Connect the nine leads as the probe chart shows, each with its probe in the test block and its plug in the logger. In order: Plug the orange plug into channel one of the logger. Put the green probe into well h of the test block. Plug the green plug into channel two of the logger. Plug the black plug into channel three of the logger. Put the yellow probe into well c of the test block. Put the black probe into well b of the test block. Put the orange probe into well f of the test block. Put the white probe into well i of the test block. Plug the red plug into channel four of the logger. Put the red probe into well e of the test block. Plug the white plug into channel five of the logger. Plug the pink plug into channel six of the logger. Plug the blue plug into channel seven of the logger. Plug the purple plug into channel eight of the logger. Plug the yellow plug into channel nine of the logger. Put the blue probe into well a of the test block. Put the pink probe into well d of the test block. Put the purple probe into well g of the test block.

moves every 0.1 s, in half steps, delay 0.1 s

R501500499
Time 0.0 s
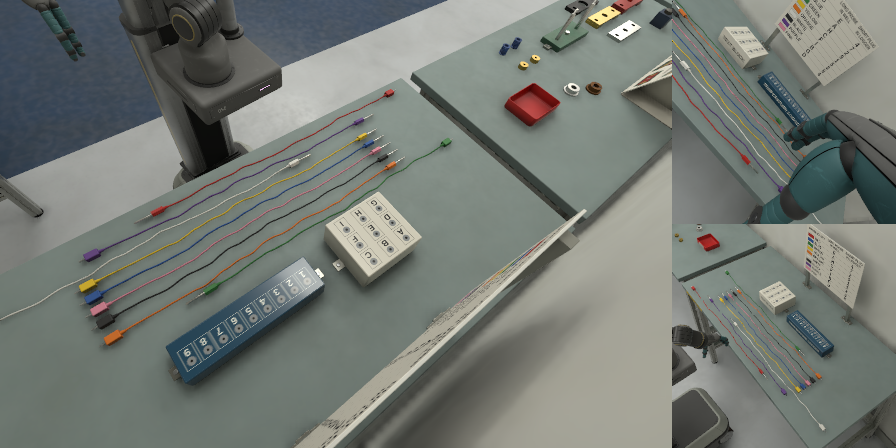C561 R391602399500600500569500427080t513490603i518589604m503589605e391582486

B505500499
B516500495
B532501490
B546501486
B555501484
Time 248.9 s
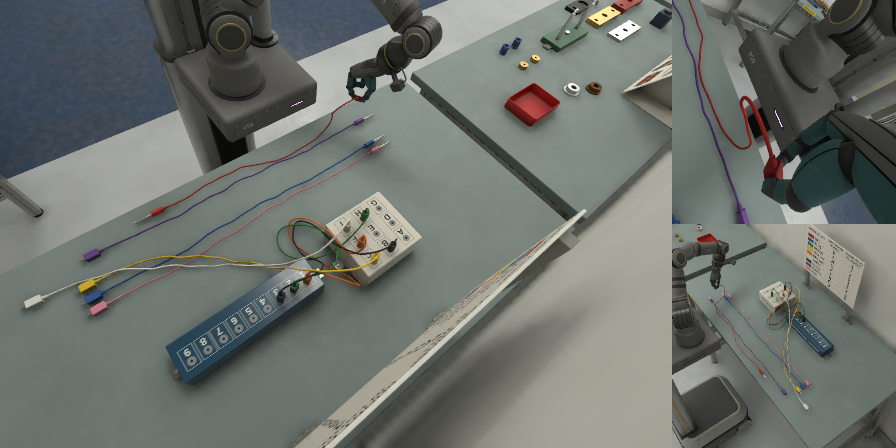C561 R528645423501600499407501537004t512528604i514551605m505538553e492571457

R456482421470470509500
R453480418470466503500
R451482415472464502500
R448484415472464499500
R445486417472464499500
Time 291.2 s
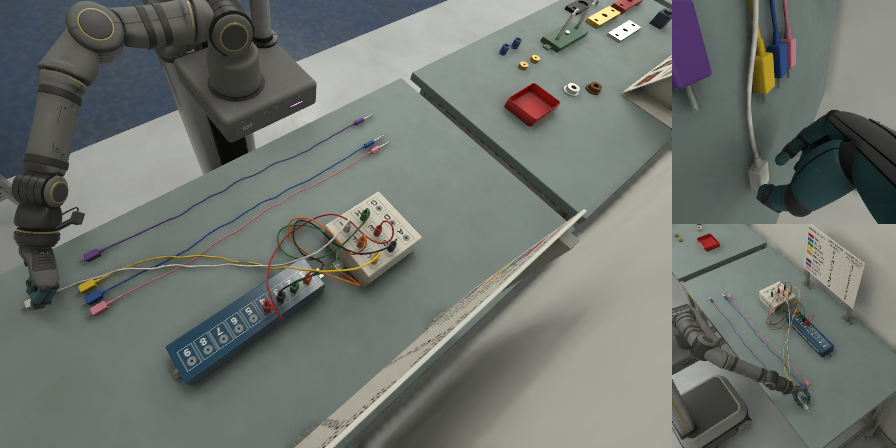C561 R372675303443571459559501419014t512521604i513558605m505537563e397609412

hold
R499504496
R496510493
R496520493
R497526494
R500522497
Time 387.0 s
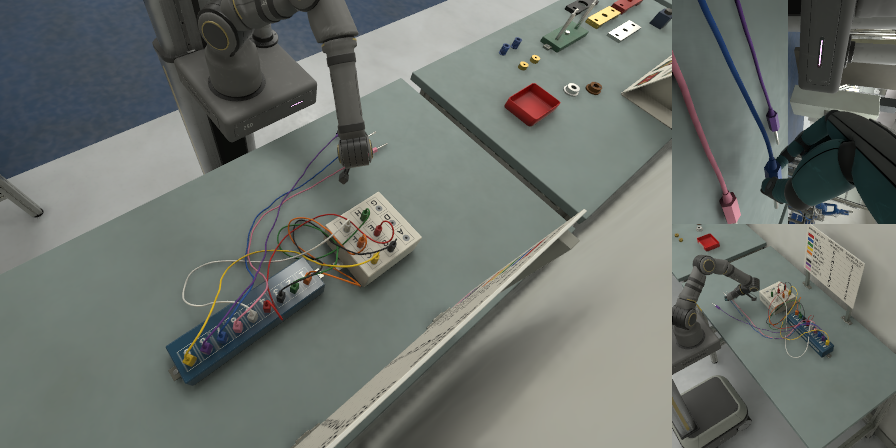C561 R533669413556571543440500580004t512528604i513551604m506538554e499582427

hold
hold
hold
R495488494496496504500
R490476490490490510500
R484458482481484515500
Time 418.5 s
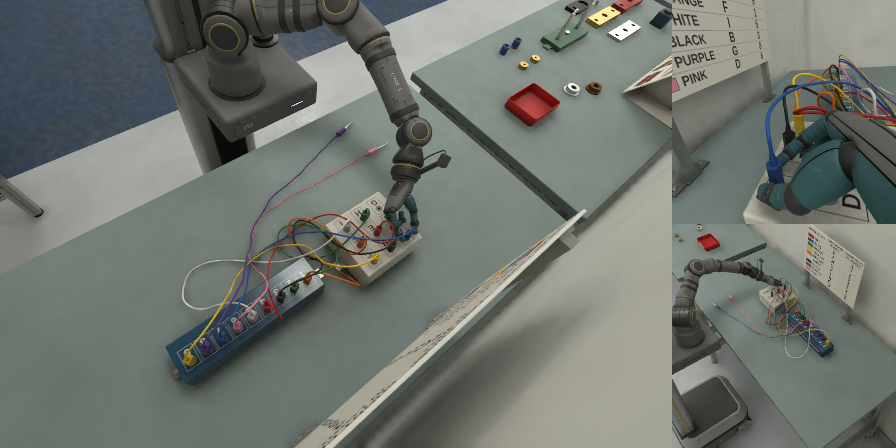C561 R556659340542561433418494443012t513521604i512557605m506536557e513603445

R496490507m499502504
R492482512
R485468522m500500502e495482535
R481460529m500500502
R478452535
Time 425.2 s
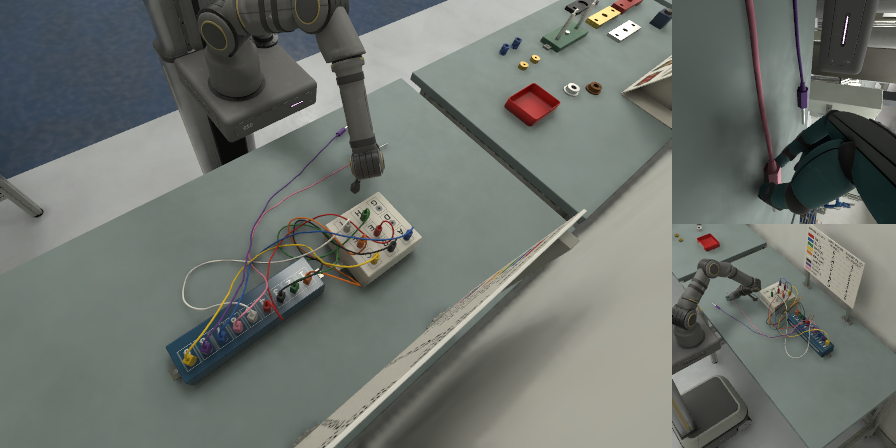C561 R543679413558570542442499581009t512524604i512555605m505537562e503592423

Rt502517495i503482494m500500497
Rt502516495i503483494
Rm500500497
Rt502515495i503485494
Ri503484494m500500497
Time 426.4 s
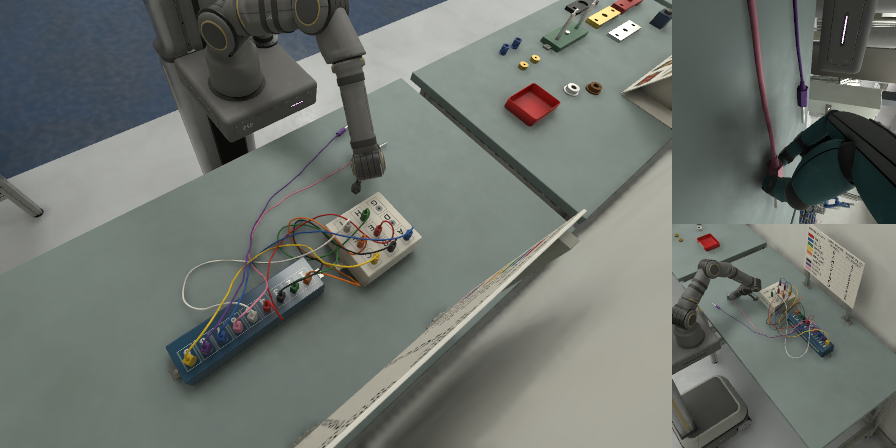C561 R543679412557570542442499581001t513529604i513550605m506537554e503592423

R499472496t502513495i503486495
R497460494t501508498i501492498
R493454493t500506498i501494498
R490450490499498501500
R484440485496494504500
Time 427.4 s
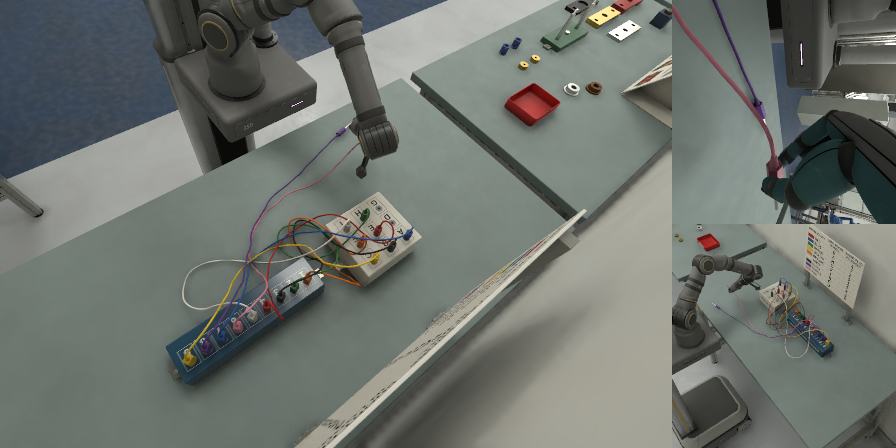C561 R538658407546580539433502574002t513529604i513550605m506538553e497581427

R477452472477472522500t501512496i502488496
R475456474475472523500t501514495i502486495
R474456475474474522500t501516494i502484494
R473458471474474522500t502517494i502484493
R471456472474474522500i503483493
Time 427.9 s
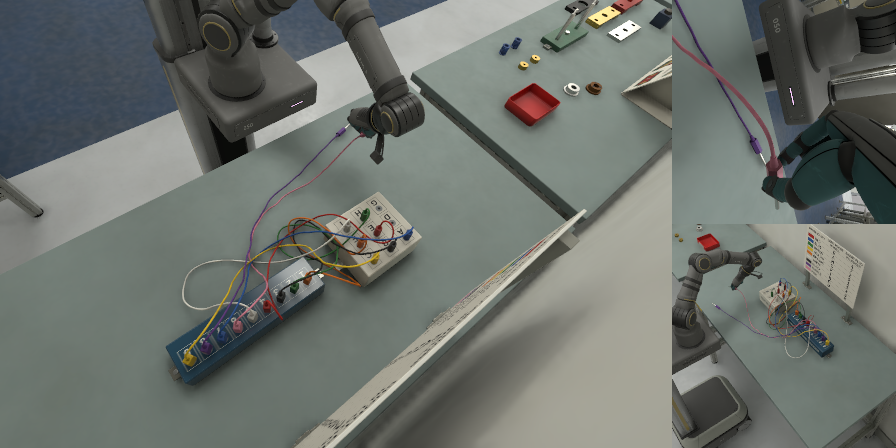C561 R532649401526592531420503559002t513529604i513549605m506538553e497579431

R471454472475472523500t502515494i503485494e505496523
R471450472472472520500t502517493i502484493
R470446471471472516500
R467440465470474512500
R465438459469474510500
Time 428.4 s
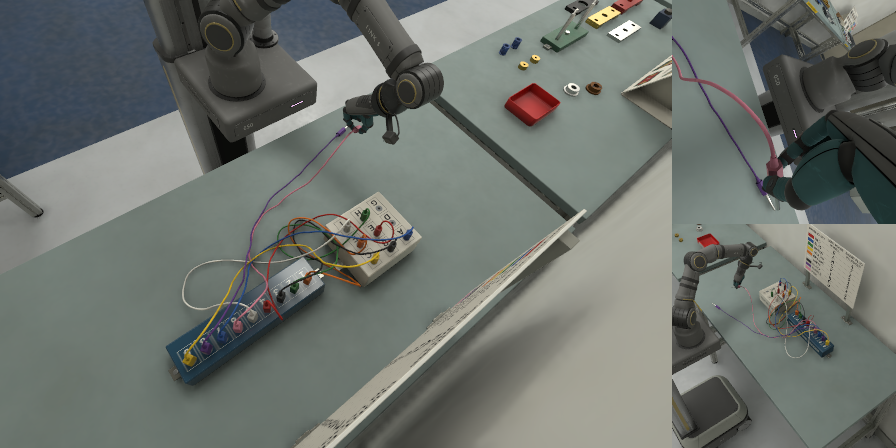C561 R526639395509598515410502543001t513530604i513549605m506538553e496576436

R465436453467474509500t502514495i503486495
R469436449467472509500t502516494i503484494
R469436447467472509500i503483493
R472438447467472509500
R478442447467474509500
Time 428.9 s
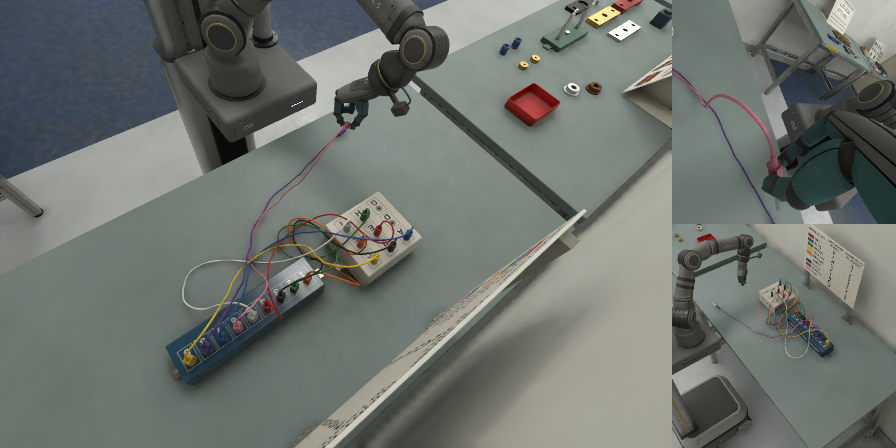C561 R519626384502600493403504524001t513530604i513549605m506538553e491571440

R483450450467474509500
R489460453467474509500
R496472457467472509500
R503482462466472507500
R513492464466472504500t502515495i503485494
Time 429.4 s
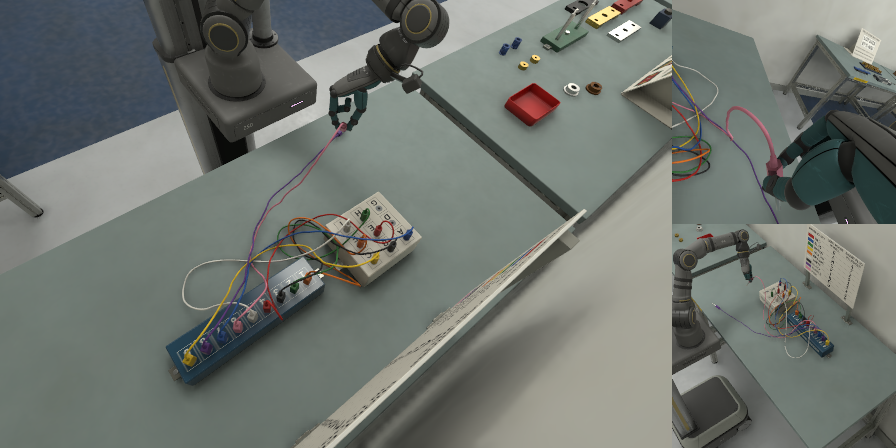C561 R517618374500596471400501505001t513530604i513549605m506538553e488568444

R521498464466472499500t502513496i503487495
R528502463466472496500t502511496i502489496
R536504456468472495500t501506498i500493498
R541506451468472495500t501508497i500491497
R546510446468472495500t501511496i501489496
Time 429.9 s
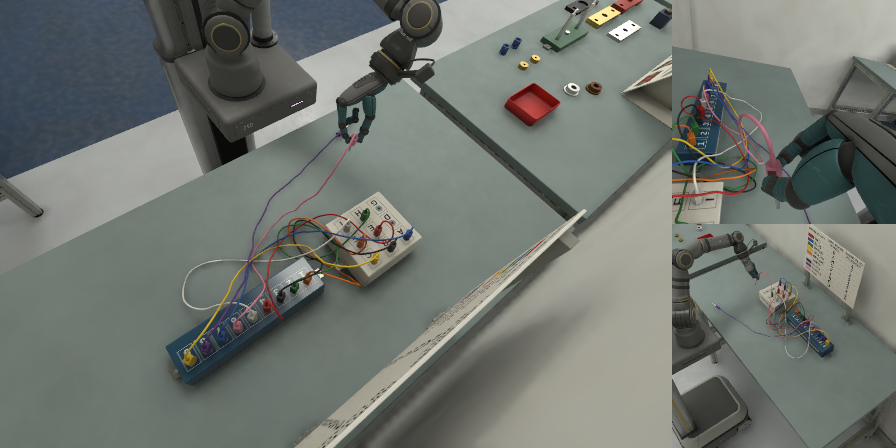C561 R523618365509586451401502485002t513529604i514550605m506538553e488567448

R546512444466472493500t502513496i502487495
R546514444466472493500t502514495i502486494
R547518445469472493500t502516494i502484493
R556528451470472495500t502517493i503484493
R565538458475474496500
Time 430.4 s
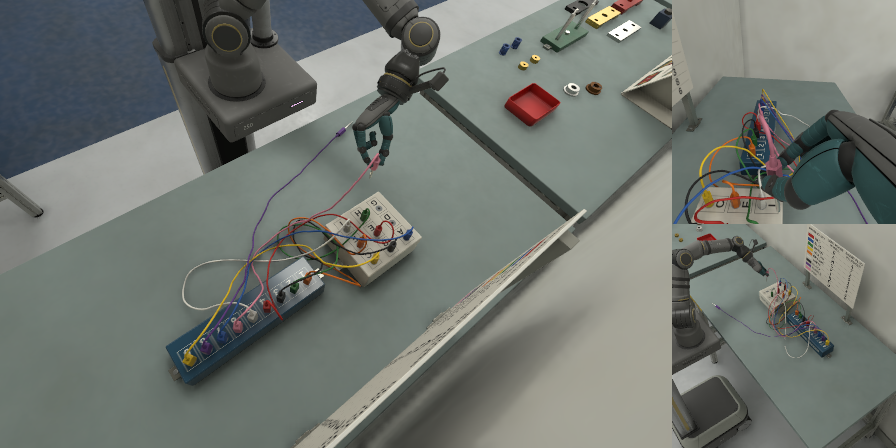C561 R534621354523573436406500466001t513529604i514549605m506538553e493571449

R570552470479476498500
R570562478482478498500
R558574487485482498500
R546582490487486498500
R527578494492492500500
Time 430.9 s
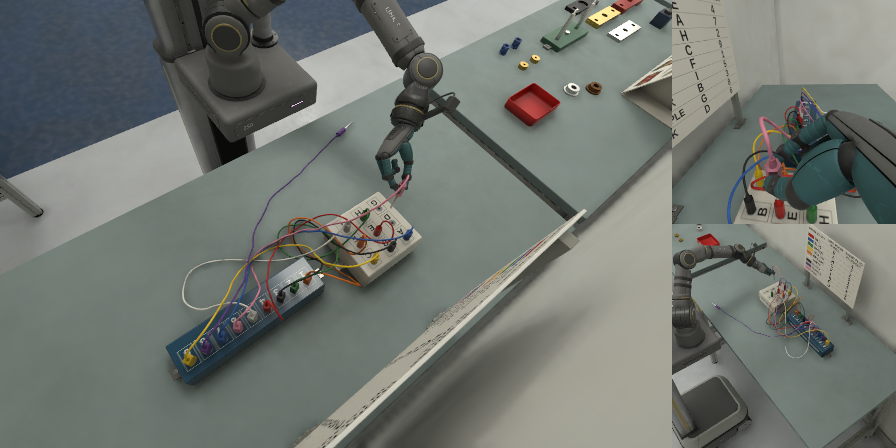C561 R547633350534564431412495453000t512530603i518549605m506538553e503582449

R513564496t505516494i499483492
R501540499t505510497i498488496
Rt505506498i496493497
Ri495493497
R499502499t503507498i498493497
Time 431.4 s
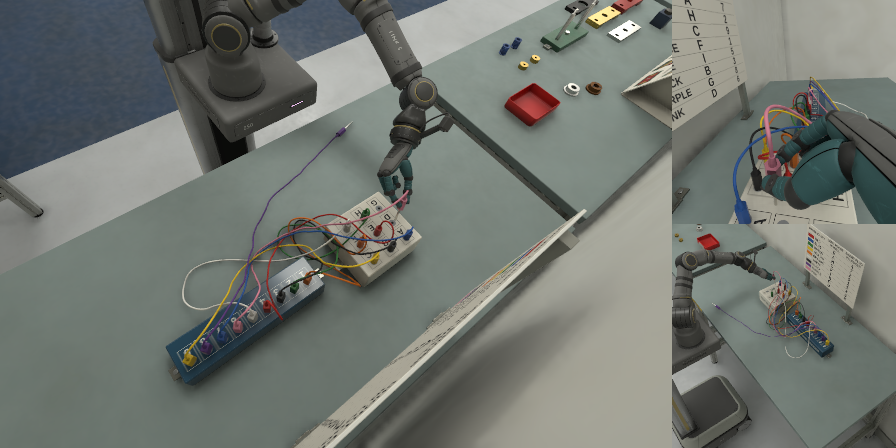C561 R549642349535563430413494451002t515529604i514550605m506538553e506587450

hold
hold
Rt500508498i501494499
R499504499500500506500
R500512500501500518500
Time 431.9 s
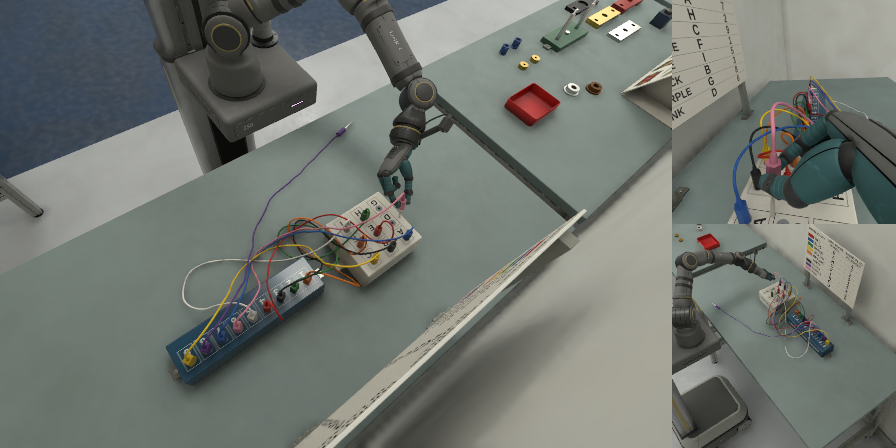C561 R549642349534563430413494451002t516530604i513550606m506538553e506587450

R501522501501500524500t498507498i501491497
R501528501501500524500
R500526500501500518500
R499516499
hold
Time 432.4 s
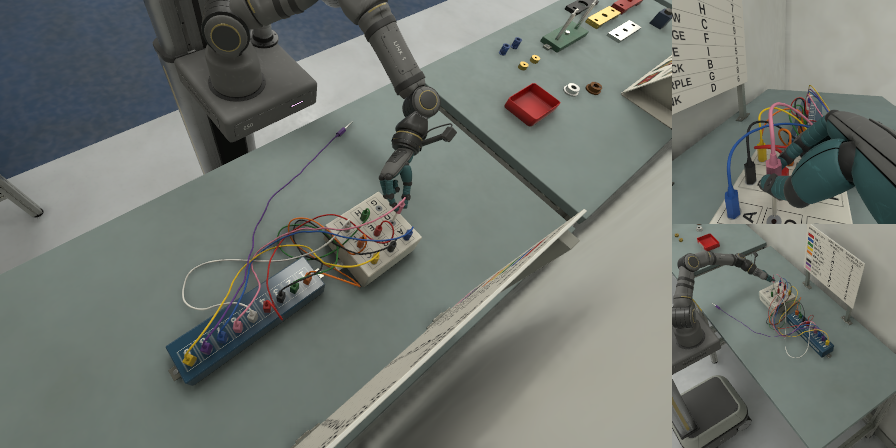C561 R549647350525567430415482451002t515529604i513550605m506538553e509591448

R499502499
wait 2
R501502499
R503502500
R504504499
R501506499
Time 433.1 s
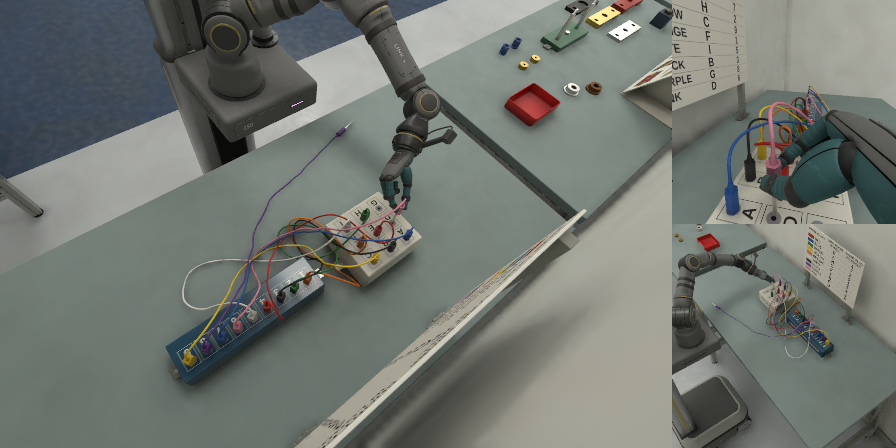C561 R550648350525567431415481451002t515529604i513550605m506538553e509592448

R499512499
R496514498t498508497
hold
hold
R499502499
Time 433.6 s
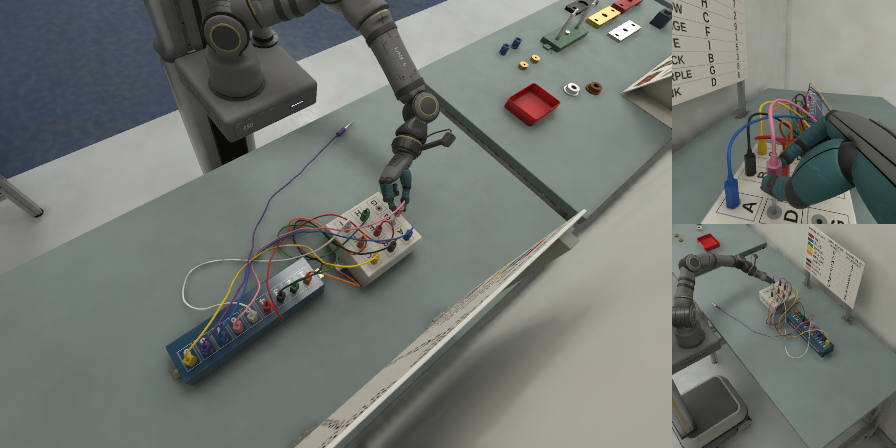C561 R550650350525567431415481451002t513529604i513550605m506538553e510593448

hold
R499500499
hold
R499502499t500510497i502489496
R499506499t499511497i502488496
R497512497
R497516497
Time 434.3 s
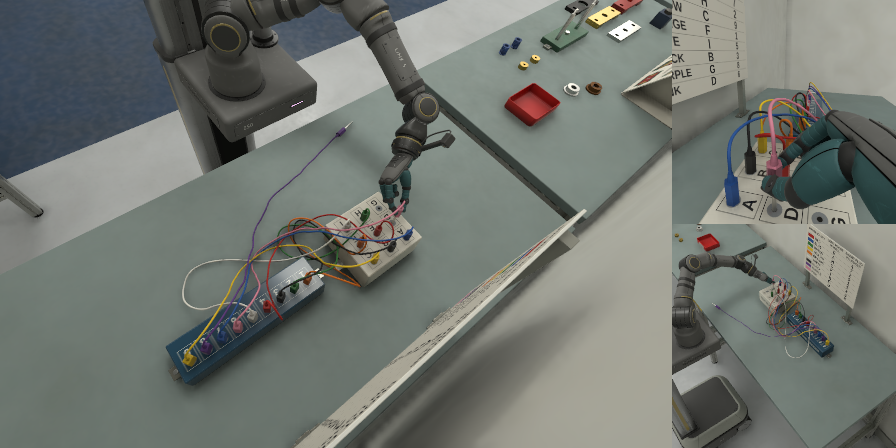C561 R550651350525567431415481451002t513529604i513550605m506538553e510594448

R497520497
R499522499
R500526497t499512496i502486495
R500526497t499514494i503483493
R501522499t500517493i504481492
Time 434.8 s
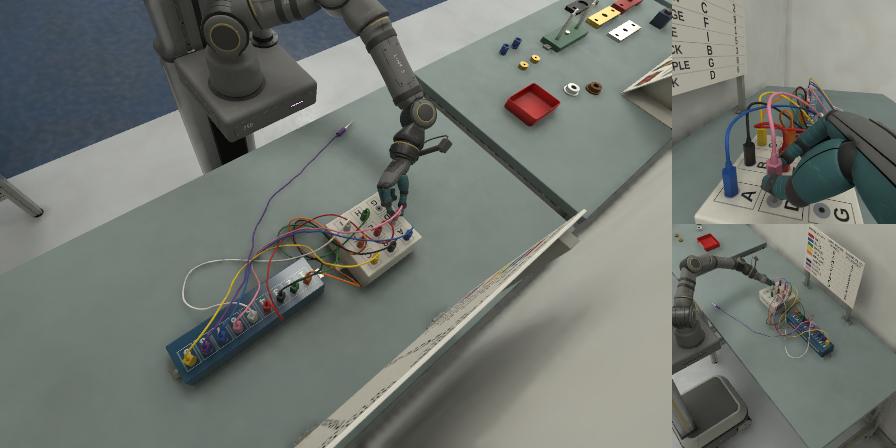C561 R550655349525567430415481451001t514530604i513550605m506538553e511596447

Rt499519492i504478490
Rt500521491i505476489
Rt500523489i505474486
hold
hold
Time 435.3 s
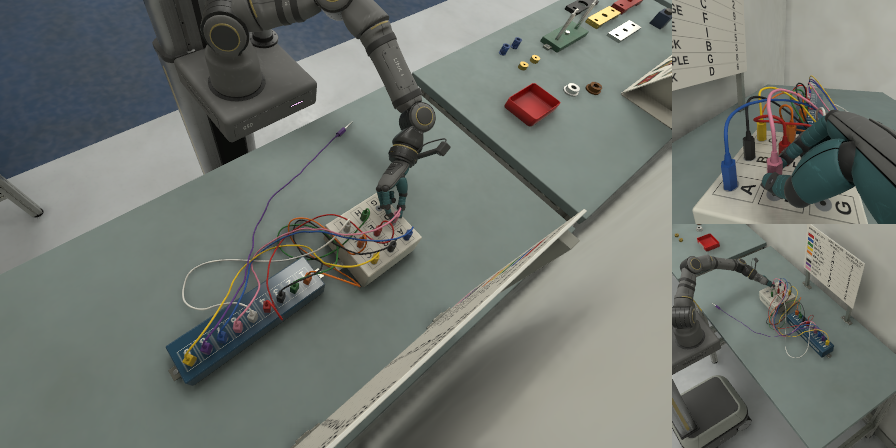C561 R550656350525567430415481452000t514531604i514550605m506538553e511597447

R500510497t500526487i506471484
R500516497i506470483
R502520496
R502520496t500526486i506470483
R500520494
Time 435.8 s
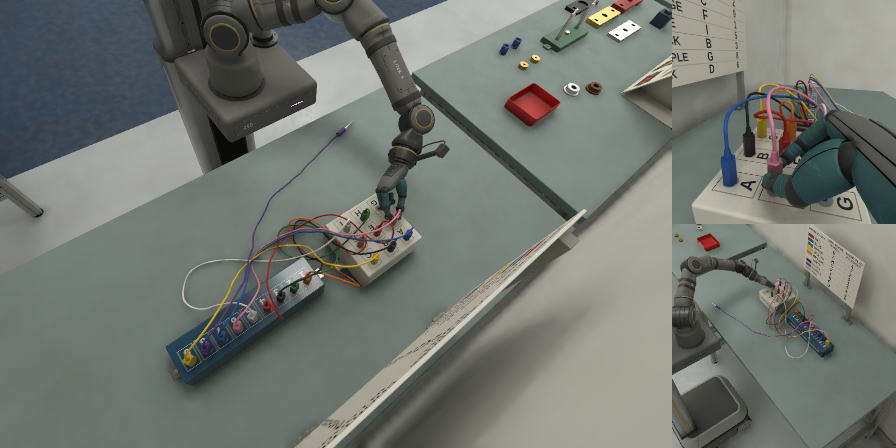C561 R550658349525567430415481452000t514531603i513550605m506538553e512599447

R499518496
hold
R499512496
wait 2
R500512497
R500514497
hold
Rt498525488
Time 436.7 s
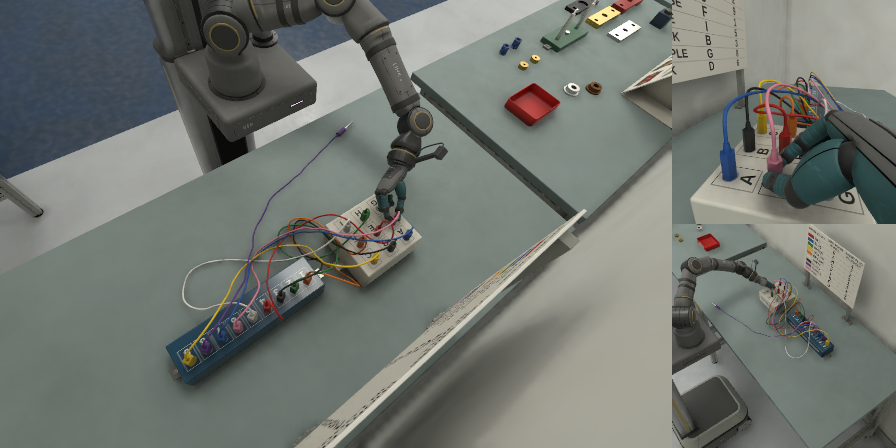C561 R550660349525567430415481451000t515532603i514550605m506538553e512599447

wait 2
R499506496
R499502496t498520491i504476488
R499502496t499507498i501491497
Rt501500500i500501500
Rt500499500i500501500
Rt500499500i500502500
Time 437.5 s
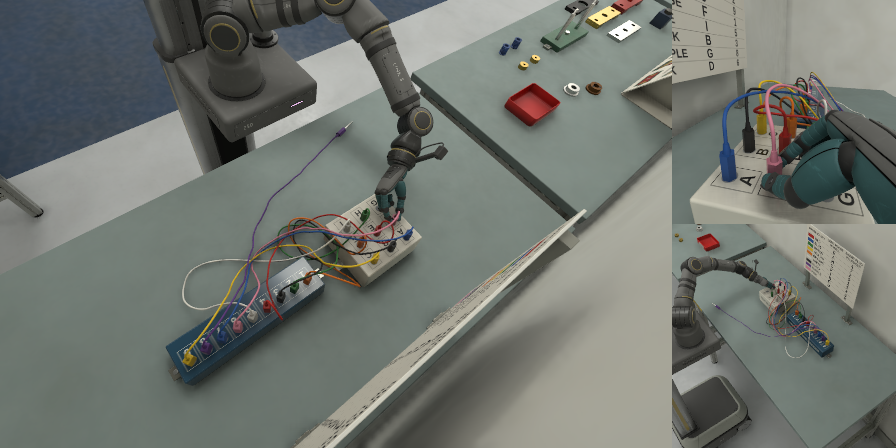C561 R550660349525567430415481451002t515530604i513552606m506538553e512599447

Rt500498500i500502500
Rt499495500i500505500m500500501
R499498499t498493500m500499505
Ri499503500m500500505
Rm500500505
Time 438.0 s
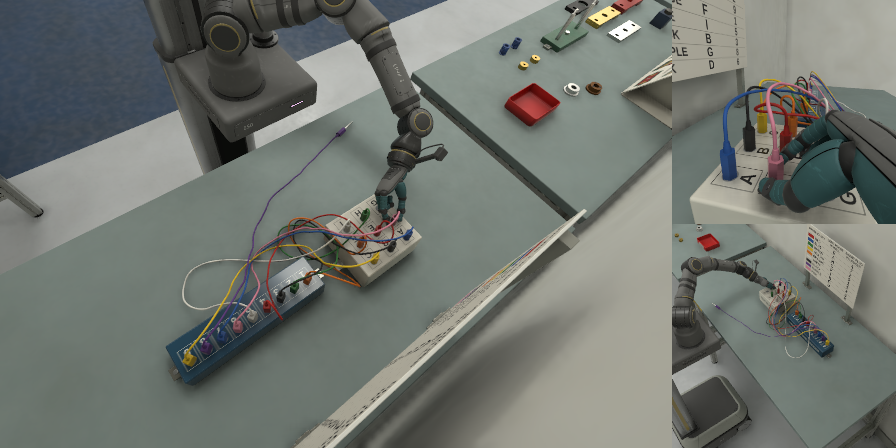C561 R550660349525568431415481451011t514523604i513557606m506537556e512599447

R499498501m500500502
R497492506t499500501m500500502
R492482512m500500502
R486468524
R480458532m500500502
